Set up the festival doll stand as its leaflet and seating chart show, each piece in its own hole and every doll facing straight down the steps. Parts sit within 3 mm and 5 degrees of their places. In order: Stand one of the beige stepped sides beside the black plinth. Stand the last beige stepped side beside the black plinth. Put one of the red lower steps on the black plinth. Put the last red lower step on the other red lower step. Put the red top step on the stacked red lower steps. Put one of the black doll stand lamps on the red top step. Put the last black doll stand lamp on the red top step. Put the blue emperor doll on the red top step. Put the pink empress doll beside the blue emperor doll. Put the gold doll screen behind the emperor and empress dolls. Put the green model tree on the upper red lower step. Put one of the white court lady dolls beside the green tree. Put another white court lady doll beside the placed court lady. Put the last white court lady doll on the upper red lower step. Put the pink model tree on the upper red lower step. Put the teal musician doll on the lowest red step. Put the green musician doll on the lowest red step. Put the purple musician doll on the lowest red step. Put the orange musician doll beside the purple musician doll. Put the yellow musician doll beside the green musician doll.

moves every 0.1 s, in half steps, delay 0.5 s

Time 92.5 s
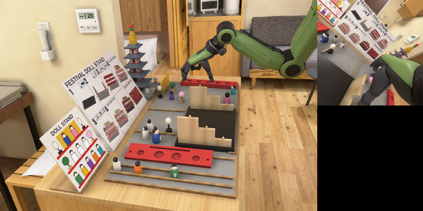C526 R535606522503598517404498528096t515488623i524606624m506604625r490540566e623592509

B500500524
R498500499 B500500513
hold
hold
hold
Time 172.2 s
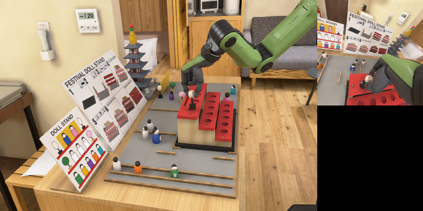C526 R523597468495598483428508569008t515530624i516563626m506543568r490541561e591583504

hold
hold
hold
hold
hold
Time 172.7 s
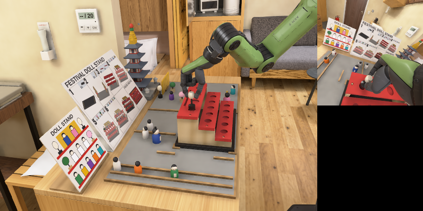C526 R523598468493599489415500553008t515530624i516563626m506543568r490541561e593584508

R501500498503492502500
R502502497505486503500
R503504499
R502504501502496501500
R500504500
R501504498
R501504498
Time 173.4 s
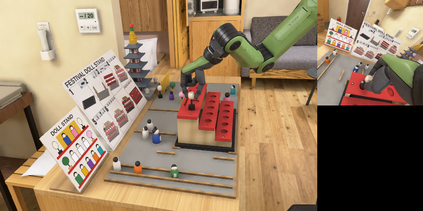C526 R523598468492599491412498548008t515530624i516563626m506543568r490541561e594585509

hold
hold
hold
hold
R500502500t500502500i500497499
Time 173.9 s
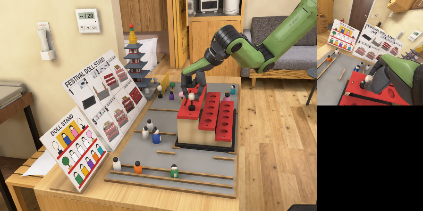C526 R524600468492599491411497546008t515530624i516563626m506543568r490541561e595585510

R500506500500498500500t500499500i500499500
Rt500499500i500502500
R501500498t500498500i500503500
R503492499500500500500t500497500i499504500
R503484502t500496500i499504500
R505468503503502499500t500499500i500504500m500500502r500499502
R505460503504502498500m500499503r500499504
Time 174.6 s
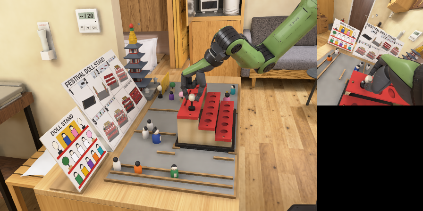C526 R523600468492599491411497546010t515528624i515563626m506543568r490541561e595585510

R503470502503500499500i500501499m500499503
R502488501m500500502r500500503
Rm500500502
Rt500499500
Rm500501502
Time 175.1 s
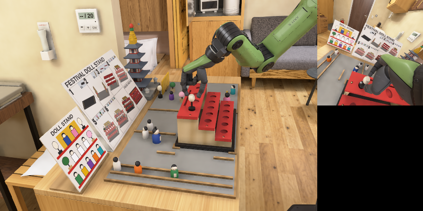C526 R524595468492599493412497547016t515525624i515569626m506543570r490540563e593584509

Ri500499500
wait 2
R500500500 B500500495
B500500482
B500500463
R501500503 B500500447
R501500506500500500500 B500500438
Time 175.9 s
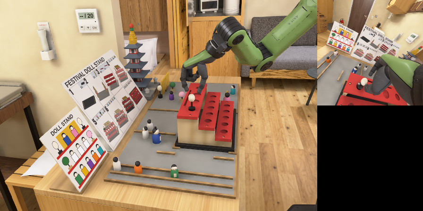C526 R525593468492599493411496546016t515525624i515569625m506543574r490540566e593583509

B500500438
B500500445
B500500460
B499500480
R498500496
